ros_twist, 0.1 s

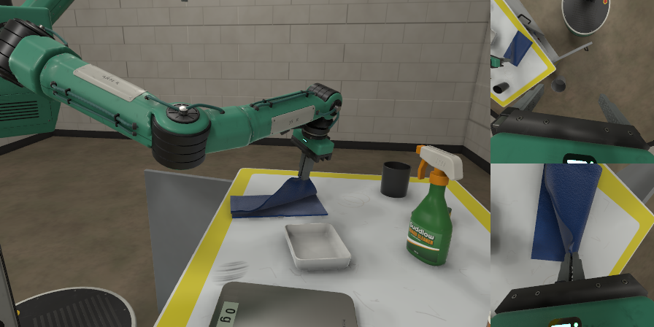R 643 -516 428, 3 26 -97, 11 96 26, 3. L 575 -61 900, 0 0 -100, 0 100 0, 110. Camera 1 -1155 763, 55 77 -32, 82 -58 0

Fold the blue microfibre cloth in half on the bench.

right_twist: {linear: {x: -0.007, y: -0.057, z: -0.027}, angular: {x: 0.14, y: 0.00, z: 0.21}}
right_gripper: {position: 0.002}
left_twist: {linear: {x: 0.000, y: 0.000, z: 0.000}, angular: {x: 0.00, y: 0.00, z: 0.00}}
left_gripper: {position: 0.110}
